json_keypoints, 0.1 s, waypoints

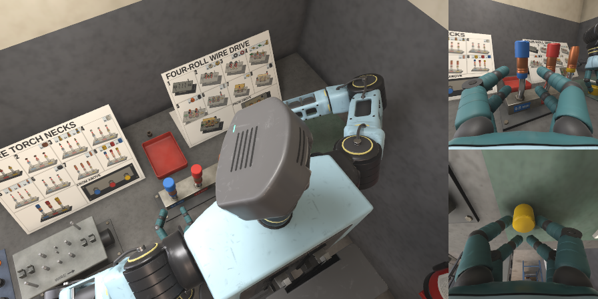R 320 -201 33, -26 1 -97, -3 -100 0, 33, tips 19 -23 131, 19 25 131, -19 13 131, -19 -8 131. L 290 151 120, 90 -38 22, -39 -92 0, 42, tips 19 29 131, 19 -30 132, -19 -29 131, -19 29 131. Base. Camera -88 165 1079, 45 -23 -86, -49 -87 -2
{"right": {"points": [350.9, -201.5, 148.5, 320.8, -174.3, 32.6, 319.1, -226.8, 32.6], "thumb": [19.2, -23.3, 131.5], "index": [18.6, 25.4, 131.2], "middle": [-18.6, 13.1, 130.7], "ring": [-18.6, -8.3, 131.0]}, "left": {"points": [182.2, 196.1, 93.5, 277.9, 121.9, 119.7, 302.1, 179.1, 119.7], "thumb": [18.6, 28.8, 131.1], "index": [18.6, -29.6, 131.5], "middle": [-18.6, -28.6, 131.4], "ring": [-18.6, 28.9, 131.1]}, "base": [0.0, 0.0, 0.000]}

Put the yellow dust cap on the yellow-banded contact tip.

{"right": {"points": [351.0, -201.0, 148.4, 320.7, -183.6, 32.4, 319.2, -217.5, 32.7], "thumb": [18.6, -12.6, 127.8], "index": [18.6, 9.6, 126.1], "middle": [-18.6, -0.8, 124.7], "ring": [-18.6, 4.9, 123.9]}, "left": {"points": [182.1, 196.0, 93.5, 277.9, 121.8, 119.8, 302.0, 178.9, 119.7], "index": [18.6, -29.2, 131.5], "middle": [-18.6, -28.4, 131.1], "ring": [-18.6, 29.2, 131.1]}, "base": [0.0, 0.1, 0.000]}
